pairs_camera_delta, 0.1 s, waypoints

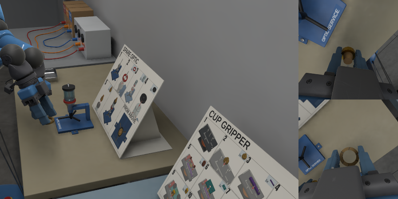R -332 57 1203, 40 85 34, -15 42 -89, 45. L -417 54 1392, -2 91 42, -74 27 -61, 31. Base. Camera 702, 2 -91 -42

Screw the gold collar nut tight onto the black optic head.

R: position x=+0 y=-1 z=+0 rotation rx=-0.3 ry=-0.1 rz=-0.1 grip=-10 | L: position x=+8 y=-23 z=-9 rotation rx=-0.1 ry=+0.2 rz=-0.5 grip=-11
